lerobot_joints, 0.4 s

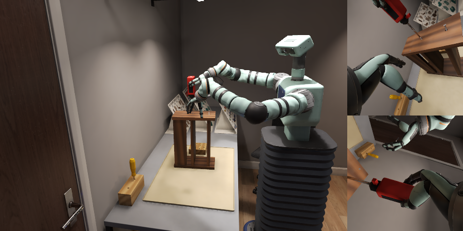R joints 90 39 -57 98 60 -73 16, 575 14 537, 84 -19 -51, 29 95 13, 33, tips -4 18 102, 17 62 105, 3 66 105. L joints 71 64 -48 96 108 -77 29, 536 195 411, 4 -4 -100, -77 64 -6, 81, tips 12 11 103, 18 -87 105, 4 -90 106. Torso joints 370. Base. Camera 358 1479 821, 22 -93 -31, -98 -21 -4
{"right_j1.pos": 90.4, "right_j2.pos": 39.2, "right_j3.pos": -57.4, "right_j4.pos": 98.2, "right_j5.pos": 60.4, "right_j6.pos": -73.1, "right_j7.pos": 16.1, "right_grip.pos": 41, "right_thumb_x.pos": -3.6, "right_thumb_y.pos": 18.0, "right_thumb_z.pos": 101.8, "right_index_x.pos": 17.3, "right_index_y.pos": 61.6, "right_index_z.pos": 104.9, "right_middle_x.pos": 2.8, "right_middle_y.pos": 66.2, "right_middle_z.pos": 105.1, "left_j1.pos": 70.9, "left_j2.pos": 64.2, "left_j3.pos": -48.3, "left_j4.pos": 95.9, "left_j5.pos": 108.3, "left_j6.pos": -77.2, "left_j7.pos": 28.6, "left_grip.pos": 100, "left_thumb_x.pos": 12.3, "left_thumb_y.pos": 10.6, "left_thumb_z.pos": 103.1, "left_index_x.pos": 18.0, "left_index_y.pos": -87.5, "left_index_z.pos": 104.8, "left_middle_x.pos": 3.9, "left_middle_y.pos": -89.7, "left_middle_z.pos": 105.6, "t1.pos": 369.6, "forward.pos": 0.0, "left.pos": 0.0, "turn_left.pos": 0.0}

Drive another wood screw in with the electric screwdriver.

{"right_j1.pos": 89.9, "right_j2.pos": 39.1, "right_j3.pos": -58.2, "right_j4.pos": 97.8, "right_j5.pos": 60.6, "right_j6.pos": -73.2, "right_j7.pos": 15.7, "right_grip.pos": 23, "right_thumb_x.pos": 19.0, "right_thumb_y.pos": 68.4, "right_thumb_z.pos": 71.0, "right_index_x.pos": 16.5, "right_index_y.pos": 24.3, "right_index_z.pos": 86.9, "right_middle_x.pos": 3.7, "right_middle_y.pos": 41.6, "right_middle_z.pos": 96.7, "left_j1.pos": 71.2, "left_j2.pos": 63.8, "left_j3.pos": -48.4, "left_j4.pos": 95.4, "left_j5.pos": 108.3, "left_j6.pos": -77.4, "left_j7.pos": 28.5, "left_grip.pos": 100, "left_thumb_x.pos": 12.4, "left_thumb_y.pos": 10.9, "left_thumb_z.pos": 103.5, "left_index_x.pos": 18.0, "left_index_y.pos": -89.4, "left_index_z.pos": 104.9, "left_middle_x.pos": 3.9, "left_middle_y.pos": -89.9, "left_middle_z.pos": 105.6, "t1.pos": 369.0, "forward.pos": 0.0, "left.pos": -0.2, "turn_left.pos": 0.0}
